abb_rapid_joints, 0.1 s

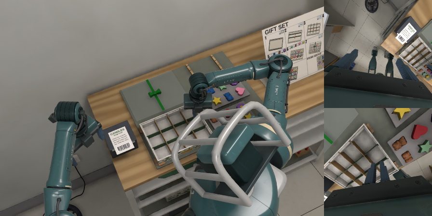R joints 92 71 -94 124 -90 88 103, 367 -289 965, 0 0 -100, -77 -64 0, 12. L joints 116 32 -88 83 -69 108 -126, 478 159 1189, 0 0 -100, 0 -100 0, 110. Torso joints 404. Base. Camera -103 364 2147, 42 -41 -81, -76 -65 -7
T_ROB_R: MoveAbsJ [92.4,71.3,-94.0,123.9,-90.4,87.9,102.8], vmax, fine, tool0;
T_ROB_R: g_MoveTo 12.1;
T_ROB_L: MoveAbsJ [116.0,32.1,-88.4,82.5,-69.4,107.7,-125.9], vmax, fine, tool0;
T_ROB_L: g_MoveTo 110.0;
Set_torso [404.1];
Set_base [0.0,0.0,0.0];

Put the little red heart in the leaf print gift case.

T_ROB_R: MoveAbsJ [92.4,71.3,-94.0,123.8,-90.3,88.0,102.7], vmax, fine, tool0;
T_ROB_L: MoveAbsJ [116.0,32.1,-88.4,82.6,-69.4,107.6,-125.9], vmax, fine, tool0;
Set_base [14.7,19.2,-3.6];
